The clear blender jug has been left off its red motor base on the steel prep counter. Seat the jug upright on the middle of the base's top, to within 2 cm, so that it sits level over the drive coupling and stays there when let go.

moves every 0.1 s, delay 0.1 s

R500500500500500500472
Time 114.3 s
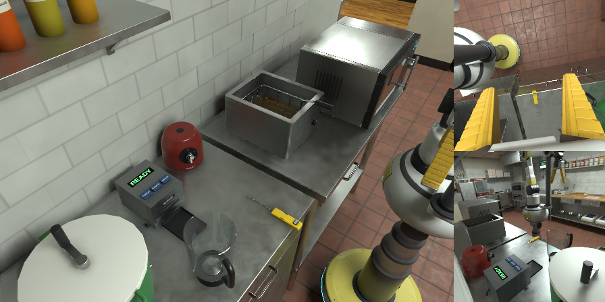C543 R606619362500600500438500422111e683545442

R494503501499501501500
R485509502499503502500
R475515503498505503500
R466520503497506505500
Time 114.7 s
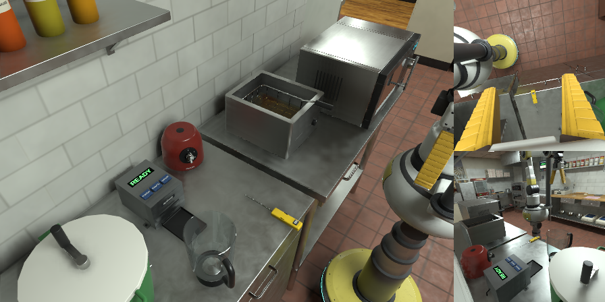C543 R602622363498600499436498423099e682545441

R460523504496507506500
R457524505496508507500
R453525505495509507500
R452525505495509508500
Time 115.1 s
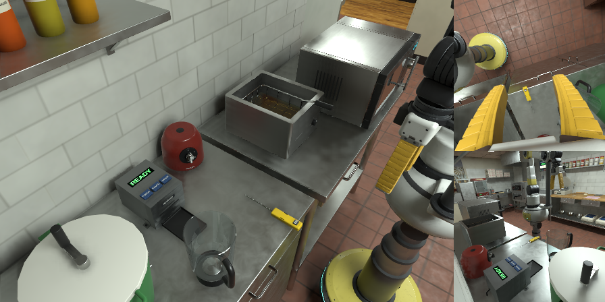C543 R586631365491599494429489431083e678544436

R452525506495508508500
R454525506496508508500
R454525506496509508500
R452525506496509508500
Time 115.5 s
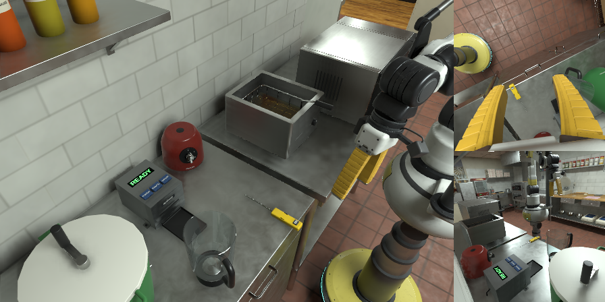C543 R566642368480597489422478441083e670543429

R452524506496509507500
R452524506496509507500
R452525506495509508500
R453525506495508508500
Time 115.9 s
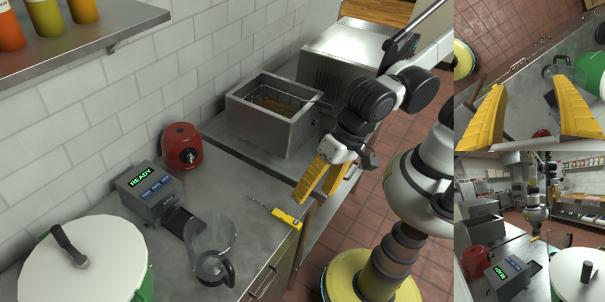C543 R547652370470594486418467453083e656544422

R455526506496508508500
R454527505496509507500
R457527503496509507500
R463525502496507506500
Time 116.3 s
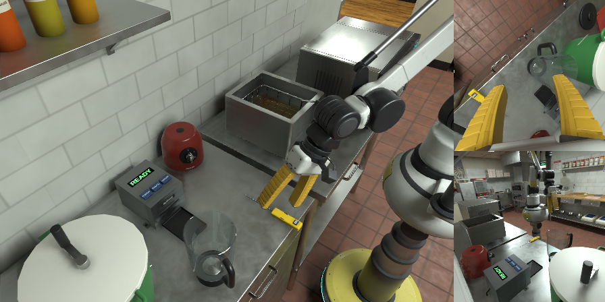C543 R526664373458589485417455467083e637549416

R472522501497506505500
R481518499498505504500
R489512498499503503500
R496505499
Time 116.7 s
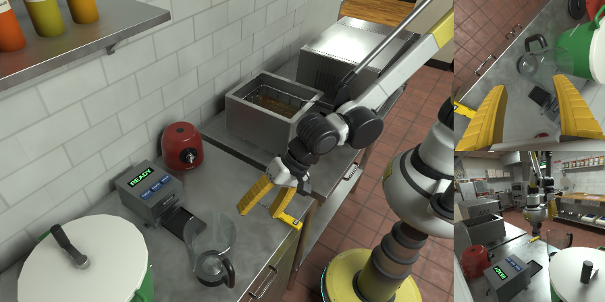C543 R517672373452587485418450473083e629553413

hold
R500500500
hold
hold
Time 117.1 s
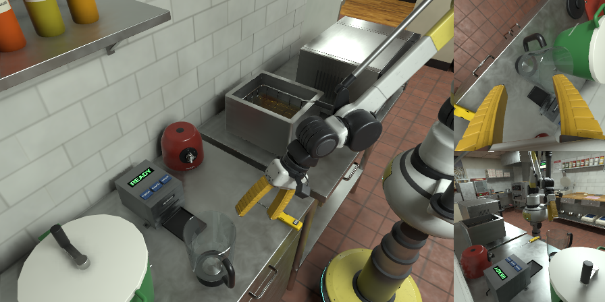C543 R517672373452586485418449474083e628554413

R492508498
R483517496
R474527494
R473533494
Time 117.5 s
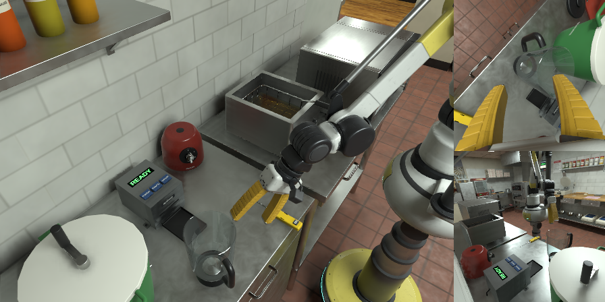C543 R512677372452586485418449474083e623556411

R478533495
R486529497
R493523499
R498516500
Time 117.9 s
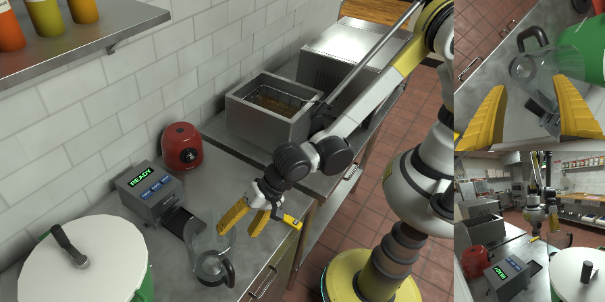C543 R504691370451586485418449474083e610567407

R500508500
hold
hold
R501500500500500500460
R500500500500500500460
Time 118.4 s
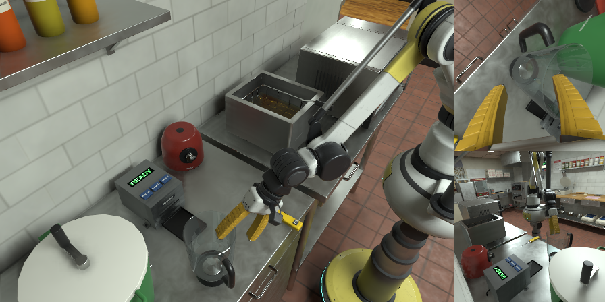C543 R504693370451586485418449474083e608569406

R500500500500500500460
hold
R500500500500500500460
R500500500500500500460
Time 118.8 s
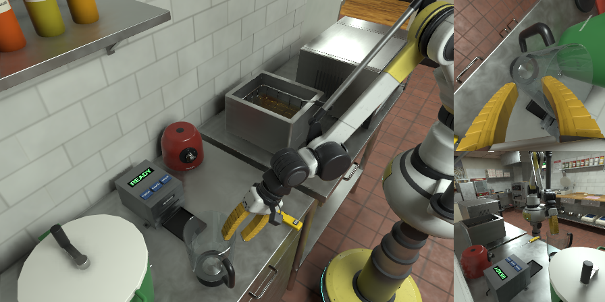C543 R504693370451586485418449474044e608569406

R500500500500500500460
R500500500500500500460
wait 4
R500500500500500500460
R500500500500500500476
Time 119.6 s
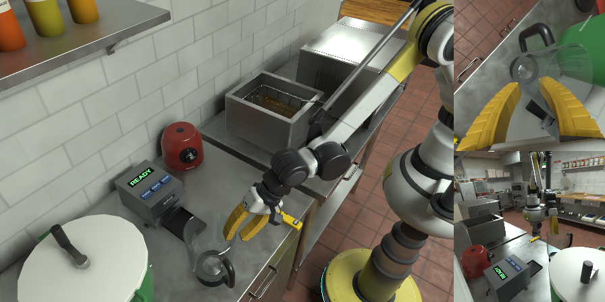C543 R504693370452586485418449474011e608569406

hold
R500499501
R500495501
R500489501
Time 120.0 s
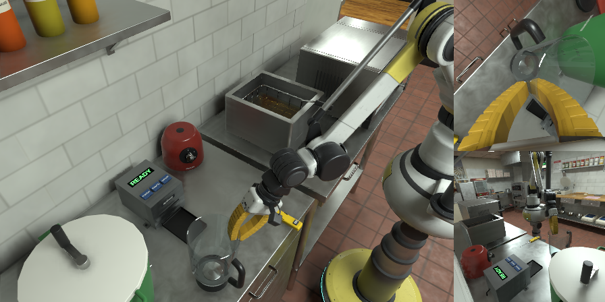C543 R504693370452586485418450474003e608569406

R500480503
R499470507
R498466512
R497469515
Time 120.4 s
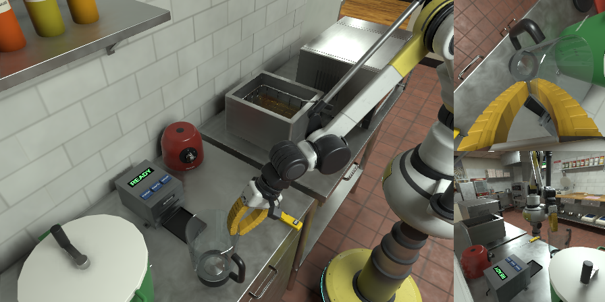C543 R503687371453587485417451473003e612565408

R497478513
hold
R500496502
hold
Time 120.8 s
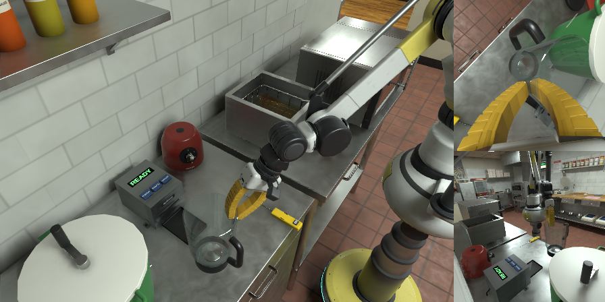C543 R502678376453587485417450473003e616561412

hold
R501498500498500502500
R500496500
R500487503499501502500
